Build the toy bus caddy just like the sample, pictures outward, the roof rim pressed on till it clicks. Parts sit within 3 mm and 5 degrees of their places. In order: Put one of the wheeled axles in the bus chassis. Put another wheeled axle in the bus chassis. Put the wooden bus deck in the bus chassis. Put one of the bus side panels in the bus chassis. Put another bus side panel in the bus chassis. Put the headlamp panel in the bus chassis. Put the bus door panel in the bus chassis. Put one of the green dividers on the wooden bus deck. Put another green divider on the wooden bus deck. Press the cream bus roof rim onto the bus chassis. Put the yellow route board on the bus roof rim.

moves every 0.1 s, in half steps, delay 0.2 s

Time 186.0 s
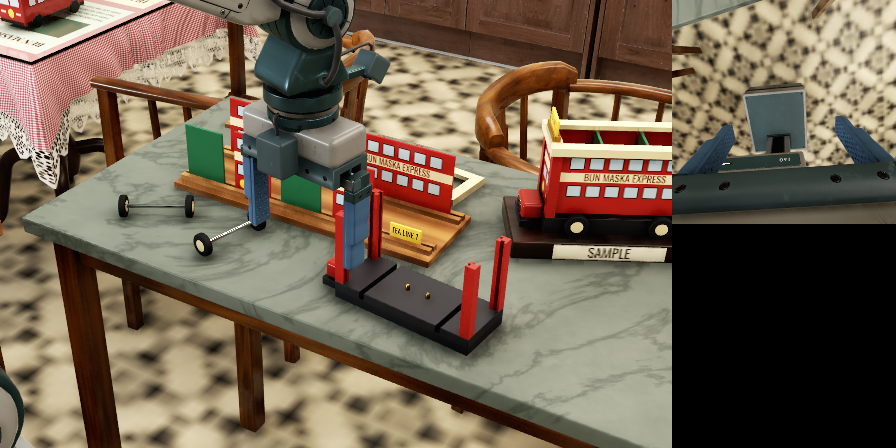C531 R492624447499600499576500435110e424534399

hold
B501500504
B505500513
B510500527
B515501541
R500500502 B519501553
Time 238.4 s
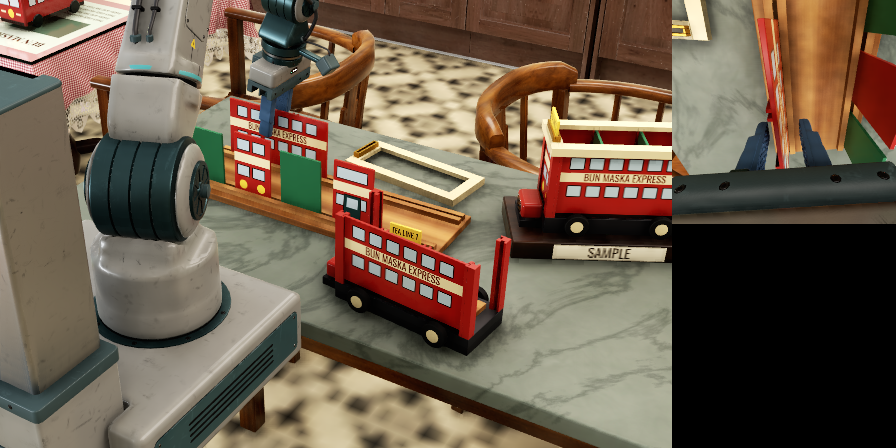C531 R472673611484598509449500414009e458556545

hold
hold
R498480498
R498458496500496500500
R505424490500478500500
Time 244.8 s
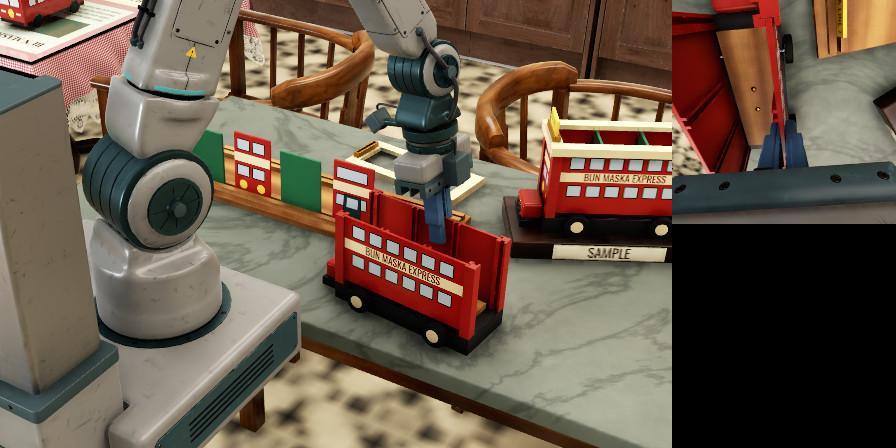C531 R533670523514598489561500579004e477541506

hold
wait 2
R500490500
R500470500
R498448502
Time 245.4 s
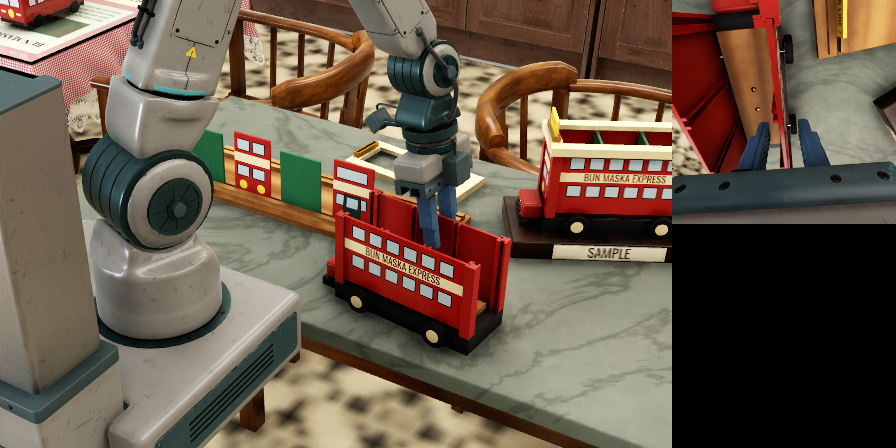C531 R533670523514598489561500579030e476541506

R496430504
R481434519500500502505
R455450543502498504500
R436472564502496504496
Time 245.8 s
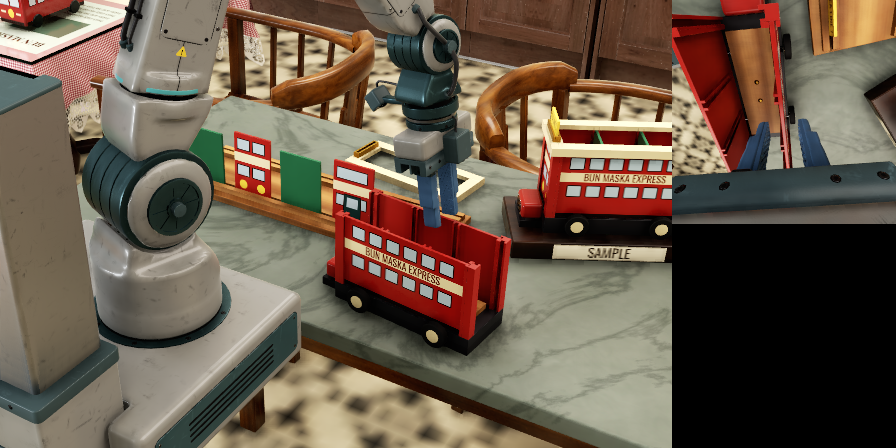C531 R532658523515598489561500579032e467537499

R426488574504496504500
R421496575504496504500
R419500575504496506500
R419502575504496506500
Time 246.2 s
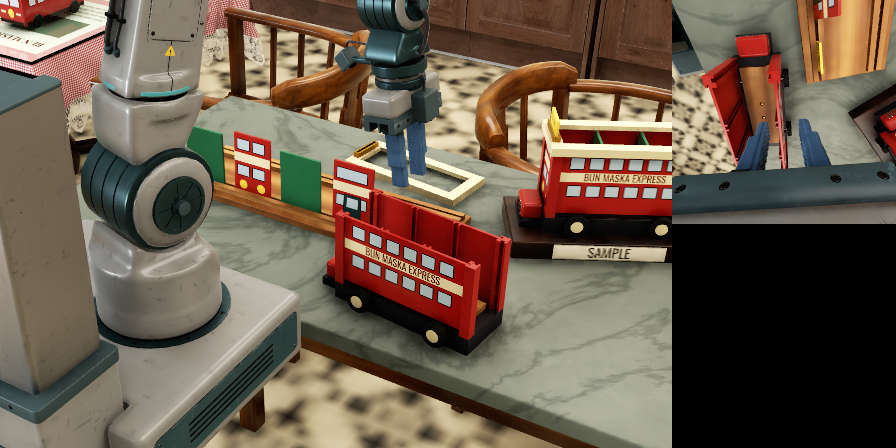C531 R518653537512599491559500581031e461535498

R421500575506496506500
R421500575506496506500
R419500575504494506500
R421500577504494506500
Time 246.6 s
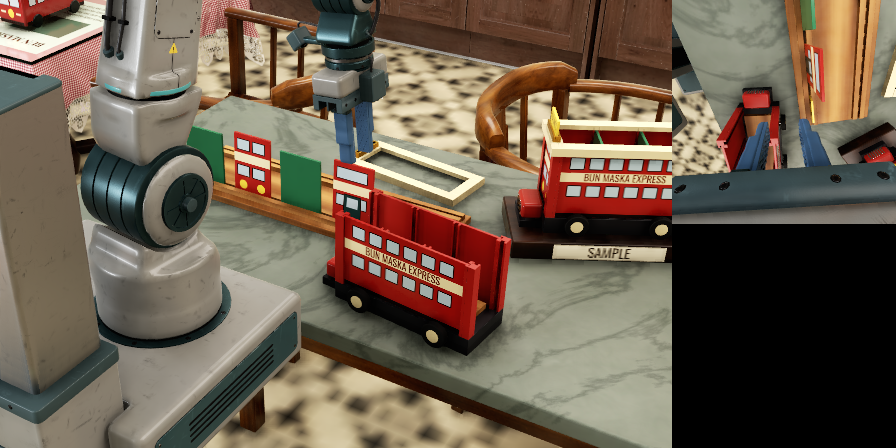C531 R501652553509599494557500582031e458536501

R421500577504496506500
R421500575506496506500
R421502575504496506500
R424508574504496506500
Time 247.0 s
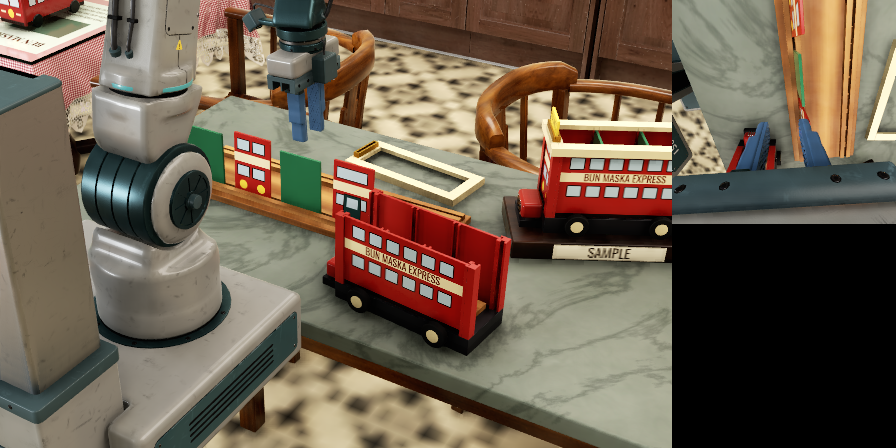C531 R484653569505600497554500584031e458537508

R428520572504496506500
R443530555
R466534532502498502500
R485526511
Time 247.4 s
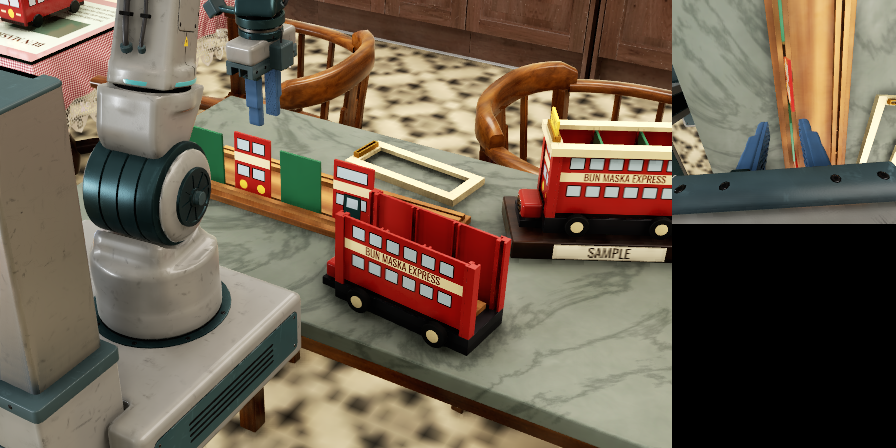C531 R468655584501600499551500586031e458540518

hold
R500502500
hold
hold
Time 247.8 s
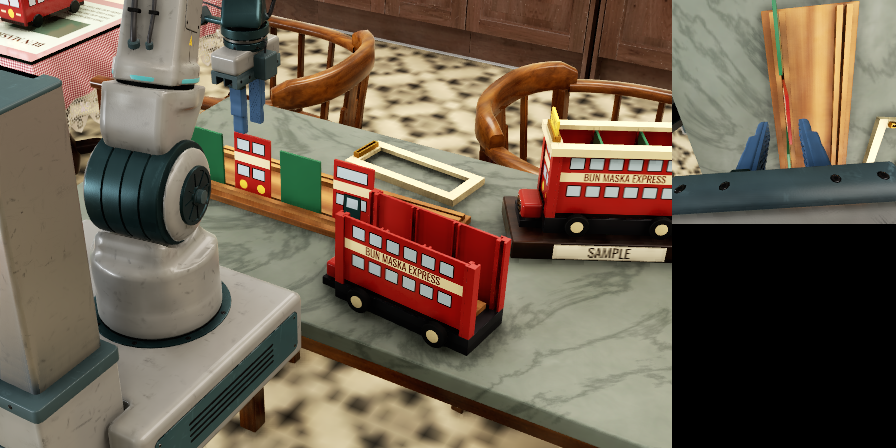C531 R465660587501600499551500586031e458541521

R502508500
R502524500
R502542500
R502554500
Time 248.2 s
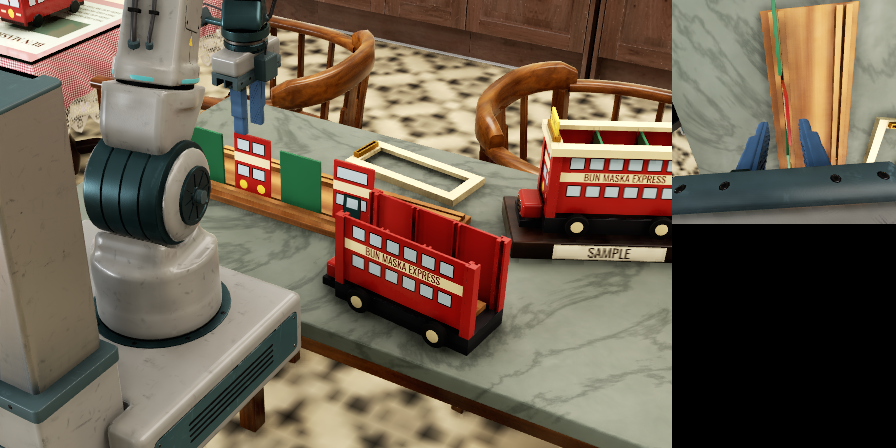C531 R465662587500600500551500586031e459542522

R500550500
R500538500
R500522500
hold
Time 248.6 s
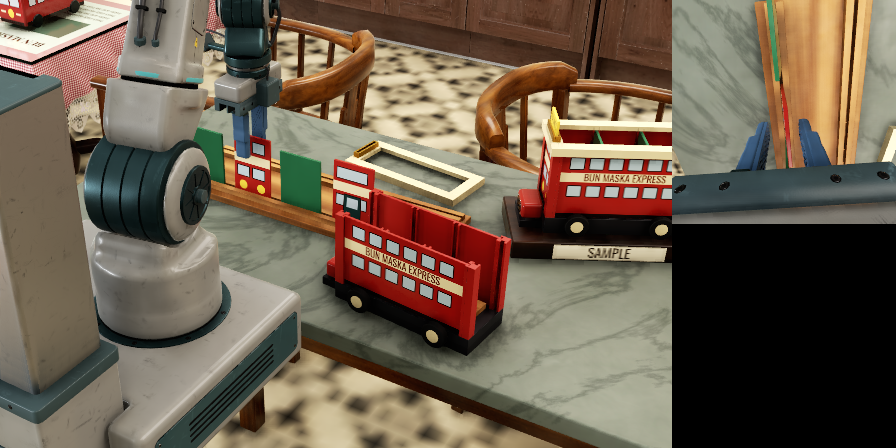C531 R465672587500600499551500586031e461546529

R500502498500500500468
hold
hold
hold
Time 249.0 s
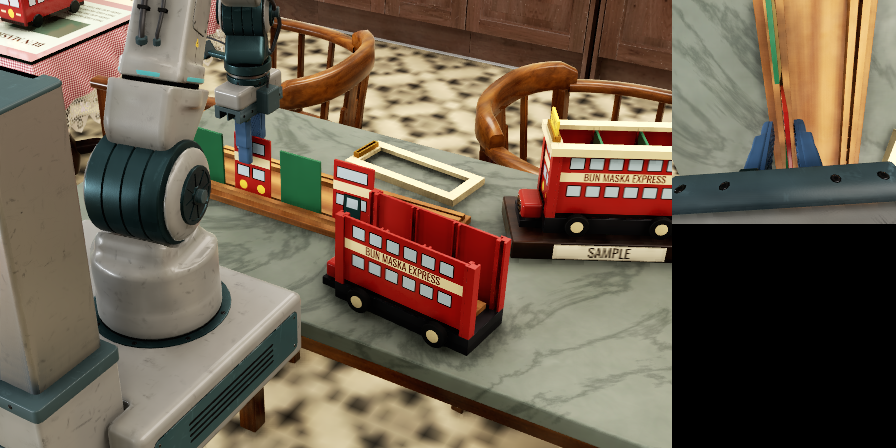C531 R465673587500600500551500586003e461546530

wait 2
R500480500
R500454500
R500416502
R502388500500506500500
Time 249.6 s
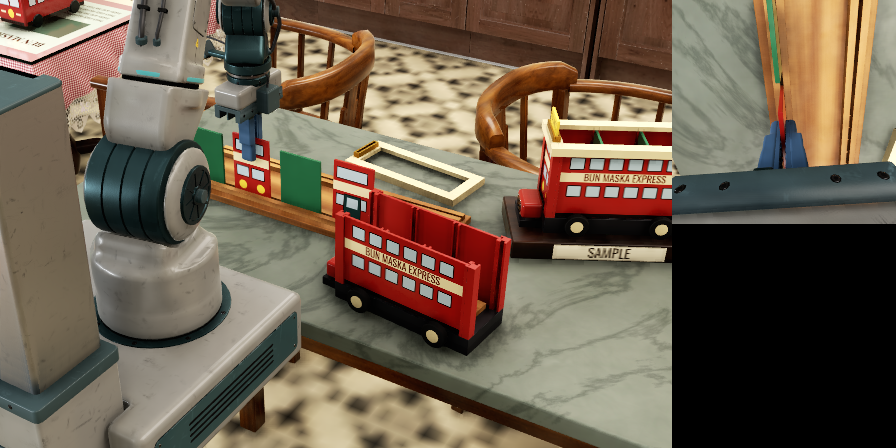C531 R465670587500600499551500586003e460544527

R515376483500526500500
R530384460500548500500
R546412437500566500500
R555444419498576502500
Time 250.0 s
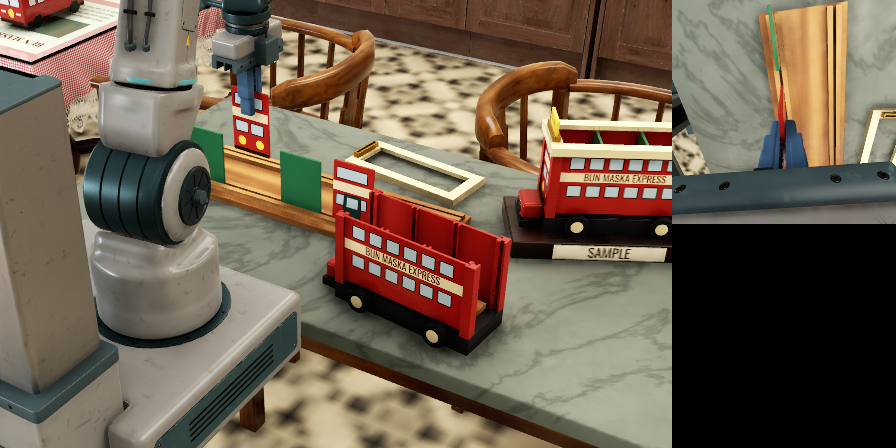C531 R467647585501600500561499579003e455537509

R559470411498580502500
R561484409498582500500
R561496411498582500500
R561504413498582500500
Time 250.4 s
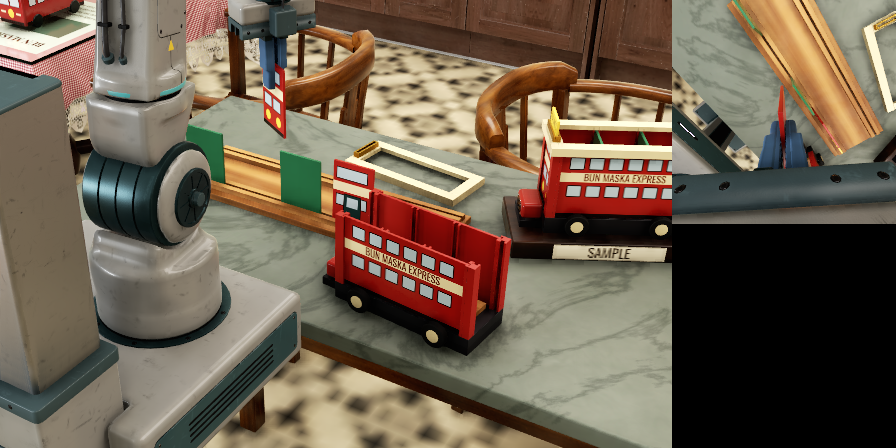C531 R479636568500600500594500535003e451534494

R563504412500580500500
R568502408500578500500
R570502404498574500500
R567506410498564500500
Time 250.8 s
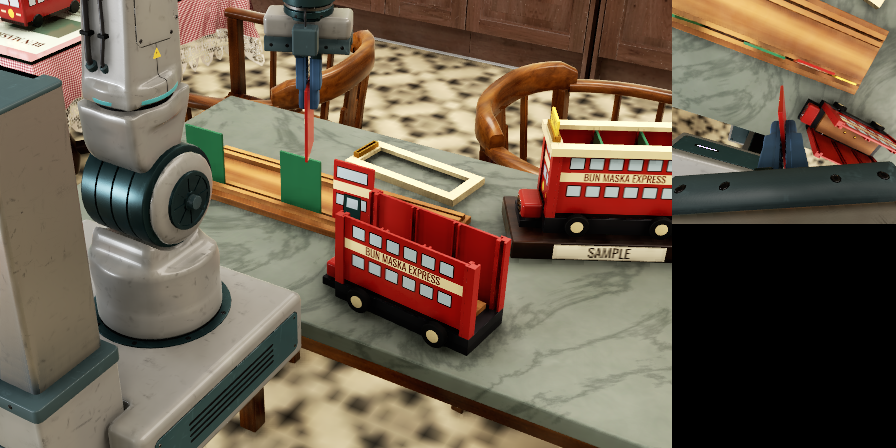C531 R493636549499600500597501476003e448533485

R550512435498542498500
R528516462498520498500
R513514483
R504506494500502500500
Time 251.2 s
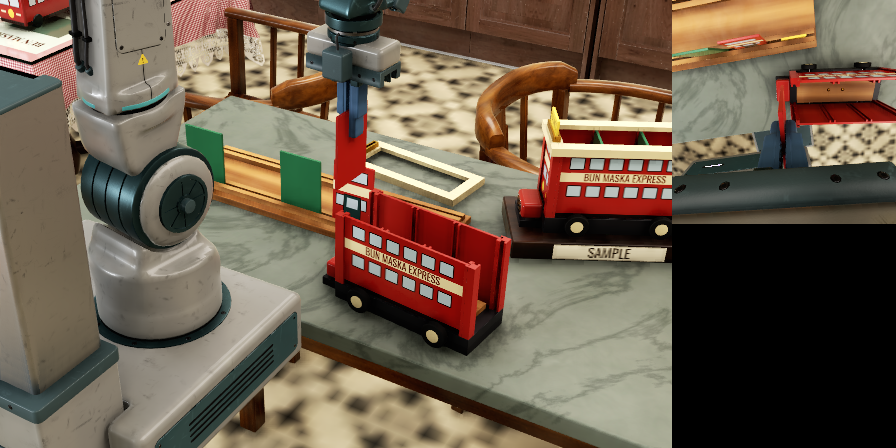C531 R505638532499600500580500440003e448533483

hold
hold
R500502500
R500508500
